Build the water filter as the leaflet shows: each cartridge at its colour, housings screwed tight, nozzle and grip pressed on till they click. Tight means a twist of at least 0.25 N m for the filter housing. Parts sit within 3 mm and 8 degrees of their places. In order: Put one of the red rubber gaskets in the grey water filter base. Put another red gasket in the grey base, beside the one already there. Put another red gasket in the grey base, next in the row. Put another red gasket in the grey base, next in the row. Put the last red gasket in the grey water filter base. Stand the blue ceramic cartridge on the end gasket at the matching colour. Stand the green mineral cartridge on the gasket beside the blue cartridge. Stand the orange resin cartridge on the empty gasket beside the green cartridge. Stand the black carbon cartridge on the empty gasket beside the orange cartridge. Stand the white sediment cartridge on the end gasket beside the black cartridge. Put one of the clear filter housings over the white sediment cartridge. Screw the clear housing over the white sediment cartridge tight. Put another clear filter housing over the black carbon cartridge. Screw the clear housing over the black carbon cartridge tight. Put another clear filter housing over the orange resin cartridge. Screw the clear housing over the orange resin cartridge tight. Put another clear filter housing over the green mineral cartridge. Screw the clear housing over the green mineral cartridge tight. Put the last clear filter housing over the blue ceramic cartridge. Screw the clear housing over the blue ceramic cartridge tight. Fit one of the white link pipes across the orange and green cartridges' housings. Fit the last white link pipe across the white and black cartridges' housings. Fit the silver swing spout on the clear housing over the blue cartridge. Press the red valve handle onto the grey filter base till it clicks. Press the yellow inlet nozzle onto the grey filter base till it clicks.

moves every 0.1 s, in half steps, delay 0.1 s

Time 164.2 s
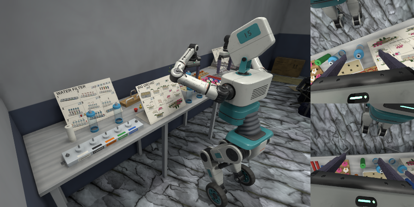C529 R649615601500600501414500448128e713582620 L572626574500600500414500449128e535592518

hold
R500496500 L500496500
R500488500e500488500 L500488500e500488500
R500474500e500474500 L500474500e500474500
R500464500e500464500 L500464500e500464500
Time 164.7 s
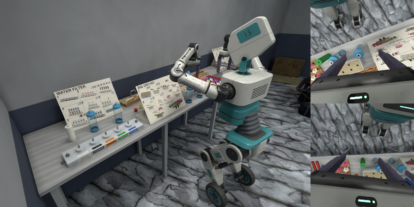C529 R649612601500600501414500448128e713579620 L572623574500600500414500449128e535589518

R500454500e498458498 L500454500e502458502
R500454500e498458498 L500454500e502458502
R500460500e500460500 L500460500e500460500
R500458500e500460500 L500458500e500458500
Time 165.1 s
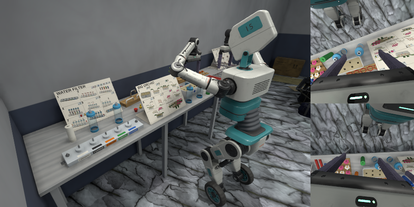C529 R649602601500600501414500448128e712570620 L572613574500600500414500449128e535580518

R500458500e500460500 L500458500e500458500
R500460500e500460500 L500460500e500460500
R500464500e500460500 L500464500e500462500
R500464500e500462500 L500462500e500462500
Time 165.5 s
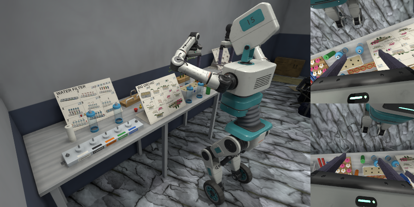C529 R649593601500600501414500448128e712561620 L572604574500600500414500449128e535571518

R500462500e500462500 L500462500e500462500
R500460500e500462500 L500462500e500462500
R500462500e500462500 L500464500e500462500
R500464500e500462500 L500464500e500462500
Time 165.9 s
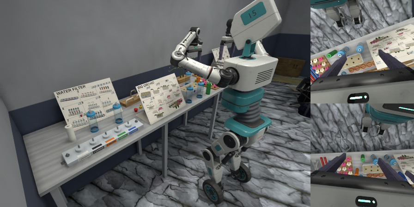C529 R649584601500600501414500448128e712552620 L572595574500600500414500449128e535562518

R500464500e500462500 L500462500e500462500
R500462500e500462500 L500462500e500462500
R500466500e502464502 L500466500e498464500
R500478500e502470504 L500478500e496472499
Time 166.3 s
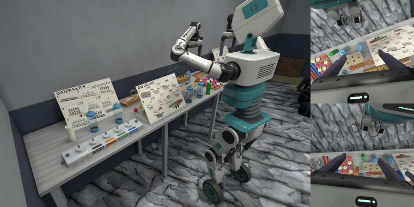C529 R649576601500600501414500448128e713544620 L572587574500600500414500449128e535554518

R500492500 L500490500
hold
hold
hold
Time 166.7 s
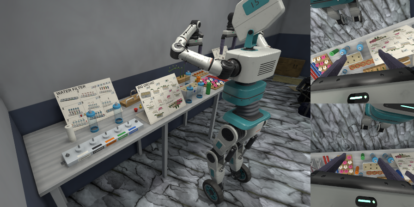C529 R649575601500600501414500448128e713542620 L572586574500600500414500449128e535552518

hold
L500500500
B508500500
B523500500
B538500500
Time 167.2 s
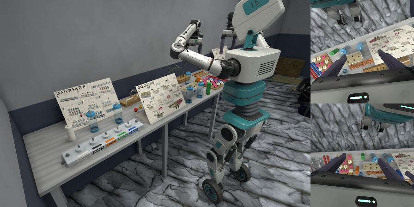C529 R647575603499600501414500448128e711542624 L570585577499600501414500449128e533552522

B548500500
B550500500
B546500500
B536500500
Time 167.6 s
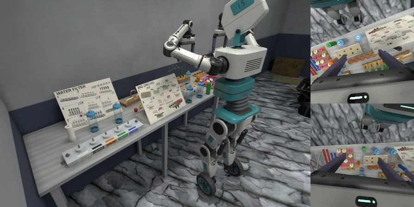C529 R636575623500600501414500448128e700542642 L559586596500600500414500449128e522552540

B521500500
B506500501
B498500505
B497500510
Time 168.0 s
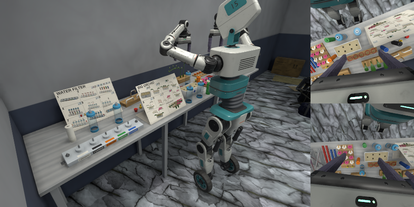C529 R633575627500600501415500448128e696542647 L556586600500600500414500448128e519552544

B499500517
B501500523
R498500500 L498500500 B501500529
B500500534
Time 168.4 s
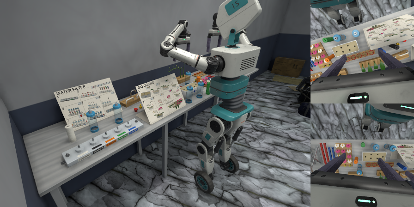C529 R626575626500600501418500442128e689542650 L552586594500600500418500443128e519552535

B500500539
L500500498 B500500545
R498500500 B500500550
B500500554
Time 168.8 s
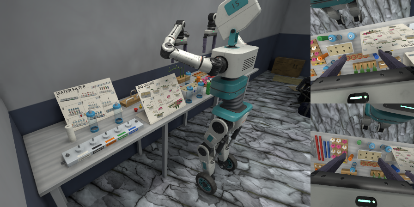C529 R614575622500600501427500431128e672542655 L545586580500600500427500432128e520552517

B501500559
B500500563
B500500567
L500500498 B500500570
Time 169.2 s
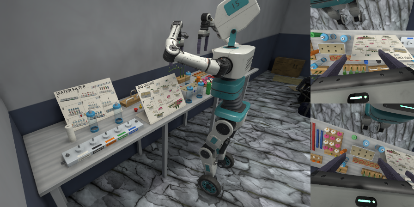C529 R598575615500600500442500419128e649542658 L538586560500600500441500419128e525552494

B500500573
B500500576
B500500578
B500500580
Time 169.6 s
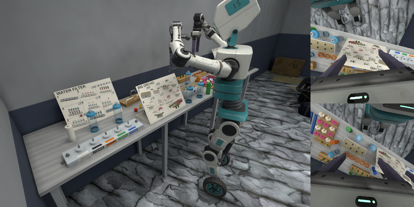C529 R580575601500600500462500407128e620542655 L535586534500600500462500408128e538552467

B500500581
B500500582
B500500583
B500500583
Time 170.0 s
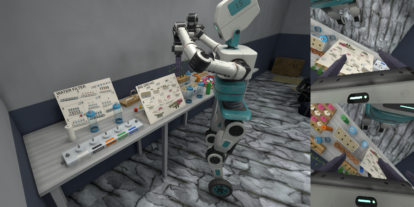C529 R566575583499600500487500401128e590542645 L539586506500600500486500401128e559552442

B500500583
B500500582
B500500581
B500500579
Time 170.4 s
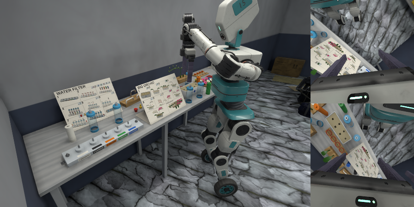C529 R556575561499600500513500401128e564542627 L550586480500600500512500401128e586552423

B500500577
B500500575
B500500572
B500500568
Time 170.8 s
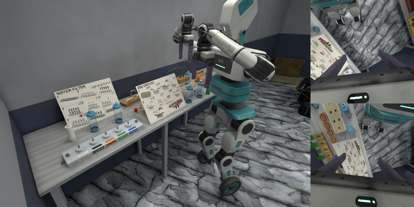C529 R552575540499600500536500407128e545542606 L565586459500600500535500406128e613552412

B500500565
B500500561
B500500557
B500500552
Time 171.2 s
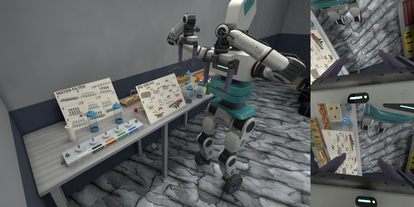C529 R553575522499600500553500415128e533542585 L581586445500600500552500415128e637552409

B500500547
B500500542
B500500538
L498500500 B500500532
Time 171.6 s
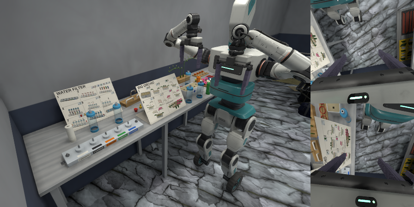C529 R556575510499600500564500423128e527542570 L594586437500600500563500422128e655552409

B500500526
B500500520
R498500502 L500500502 B500500514
L498500502 B500500508
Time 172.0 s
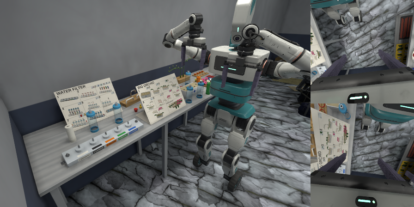C529 R558575504499600500569500427128e525542562 L600586434500600500568500427128e663552410

hold
hold
hold
hold
B499500500
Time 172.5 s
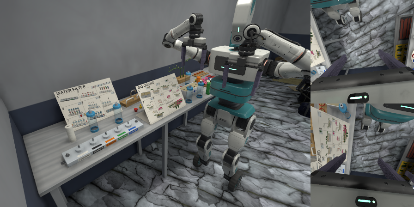C529 R558575504499600500569500428128e525542562 L600586434500600500568500427128e663552410

B491500499
B479500498
B467500497
B456500496
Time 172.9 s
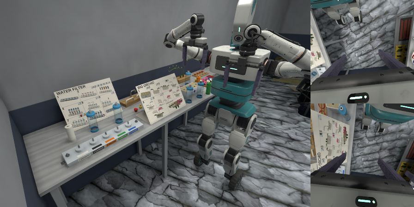C529 R563575510500600500569500427128e531542568 L605586440500600500568500427128e668552416

B448500495
B442500495
B439500495
B438501495
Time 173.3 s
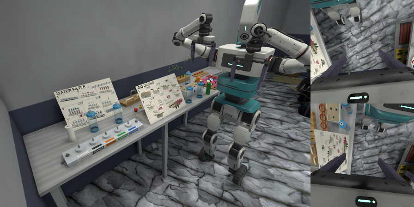C529 R581575528499600500568500426128e550542587 L623586458500600500567500426128e685552432

B440501494
B446500495
B454500496
B463500497
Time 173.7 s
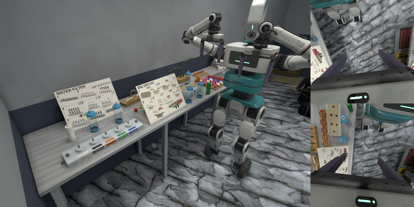C529 R600575546499600499566500425128e569542605 L640586475500600500566500425128e701552448

B474500497
B486500498
hold
hold
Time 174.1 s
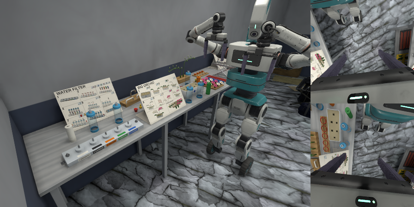C529 R605575552499600499566500425128e575542611 L645586481500600500565500424128e706552453

hold
hold
hold
hold
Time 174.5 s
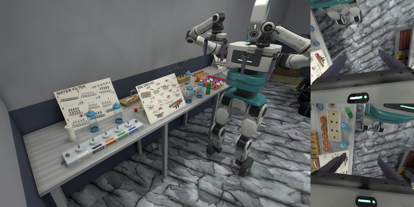C529 R605575551499600500566500425128e574542611 L644586480500600500565500424128e706552453

hold
R495504509500508500460
R490506517500516500460e502496530
R483510524500522500460e503488544
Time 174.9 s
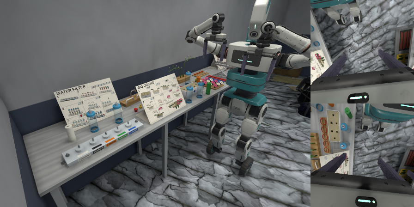C529 R604576553499600500561500421128e575542614 L644586480500600500565500424128e706552453

R479512527500526500500e504488550
R478514531500530500460e507492554
R478514535500534500480e509496557
R476514535500536500500e509498555
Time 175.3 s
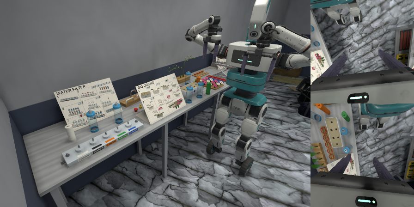C529 R599579560499600500541500409088e576540625 L644586480500600500565500424128e706552453

R474516535500536500500e506506552
R474516537500534500500e504514546
R476516537500534500500e501518542
R476514535500536500500e503518540
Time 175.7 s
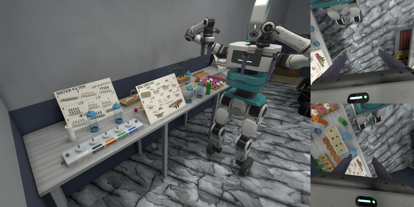C529 R594583568499600499515500401081e577543636 L644586480500600500565500424128e706552453

R474516535500536500500
R474516535500536500500
R472516538502534500500
R472516538502534500500
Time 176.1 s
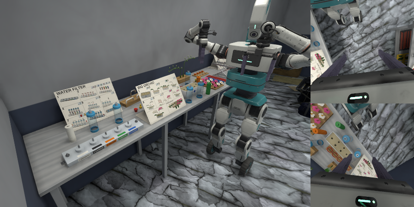C529 R588586576500600500487500401081e578548645 L644586480500600500565500424128e706552453

R476516535500536500500
R476516535500536502500
R474516537502534502500
R474516537502534500500
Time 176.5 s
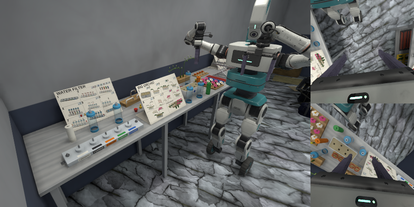C529 R582590584499600500461500408081e580554652 L644586480500600500565500424128e706552453

R474516535500536500500
R474516535500536500500
R474516535500534500500
R472516534500534500500
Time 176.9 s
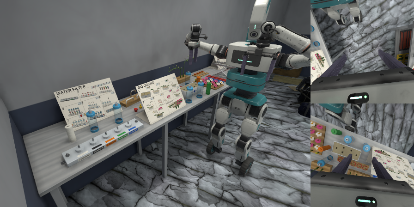C529 R576593592500600500437500422081e582560659 L644586480500600500565500424128e706552453

R472516534500536500500e513518525
R470516534502536500500e515512524
R470514532502534502500e515512522
R470514532500534502500e515514520
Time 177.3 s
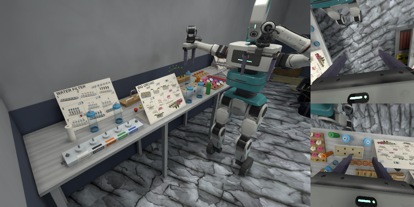C529 R570597599500600501419500442081e585563665 L645586480500600500565500424128e706552453

R470514532500536500500e515512520
R467514530500536500500e512512517
R465516528500536502500e510512513
R465516527500536502500
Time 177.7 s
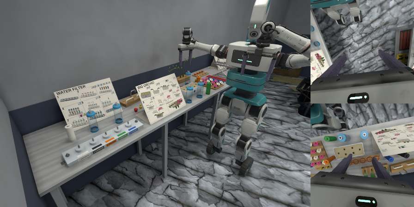C529 R562600606500600500406500467081e588566669 L644586480500600500565500424128e706552453

R465514527500534500500
R465514527502534500500
R463514527502536500500
R463516527500536502500
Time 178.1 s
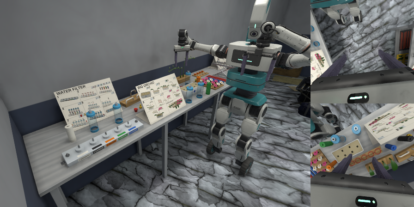C529 R554604612501600501400501494081e589569670 L644586480500600500565500424128e706552453

R463516525500534502500
R461518523500534500500
R460520521500536500500
R460524519500536502500
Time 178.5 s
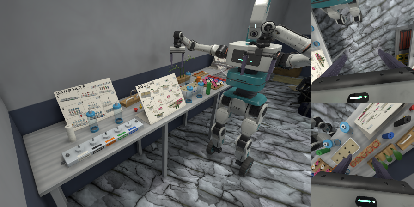C529 R545608617501600500402501522081e589571671 L644586480500600500565500424128e706552453

R462526519500534502500
R460532515500534502500
R459538511500536500500
R458546505502536500500
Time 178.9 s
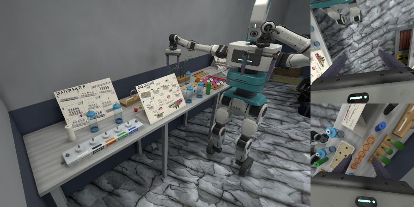C529 R536615621501600500412501547081e588571670 L645586480500600500565500424128e706552453

R458554499500534502500
R459562491500530502500
R464566486500526502500
R470560484500522502500
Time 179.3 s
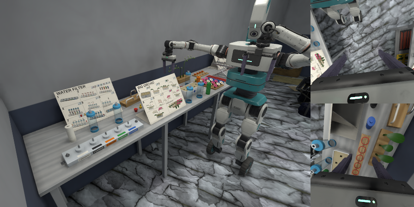C529 R527628619501600501426500567081e585569666 L644586480500600500565500424128e706552453

R476550485498518502500
R480538488498512502500e490506487
R487526494500508500500
R493512495500506500500
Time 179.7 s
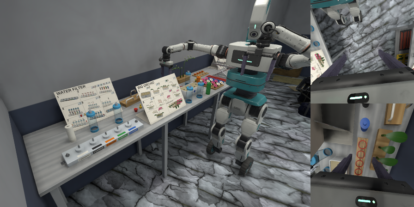C529 R523637617501600501433500575081e583569662 L644586480500600500565500424128e706552453

hold
R500500500
hold
R498504498500498500494
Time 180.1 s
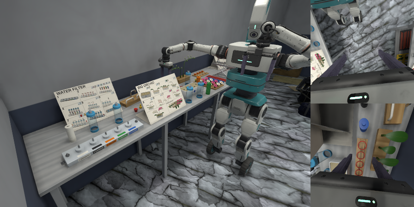C529 R522638617501600500434500576081e582569662 L644586480500600500565500424128e706552453

R495518495
R491536489500500500500
R486554484500500500504
R481564480
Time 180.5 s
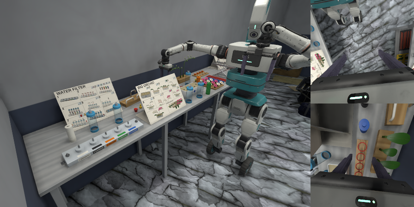C529 R520645614501600501434500575075e580569659 L645586480500600500565500424128e706552453

R481572480
R484574482498500502500
R489568489
R495558495
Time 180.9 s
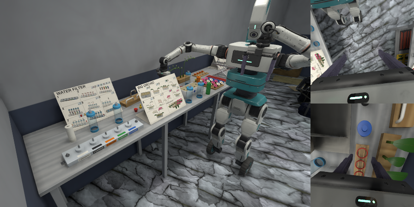C529 R517661611501600501434500575075e576571652 L644586480500600500565500424128e706552453

R500544498
R500532500
R500516500
R500506500
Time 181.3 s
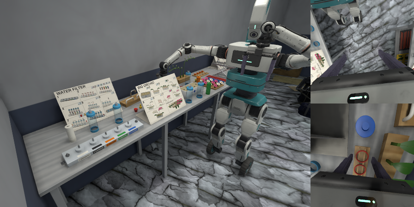C529 R517669610501600500434500575075e575573650 L644586480500600500565500424128e706552453

R500500500
hold
hold
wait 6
R500510500
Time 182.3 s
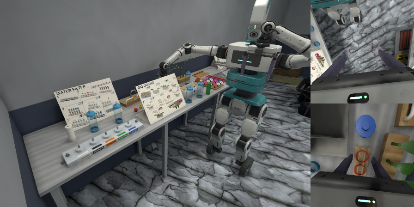C529 R517669610501600500434500575075e575573650 L644586480500600500565500424128e706552453

R500520500
R500526502
R500526504
R502522502
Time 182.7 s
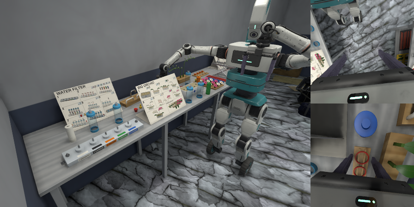C529 R517674611501600500434500575075e574575649 L644586480500600500565500424128e706552453

R502518500
R500510500
hold
hold
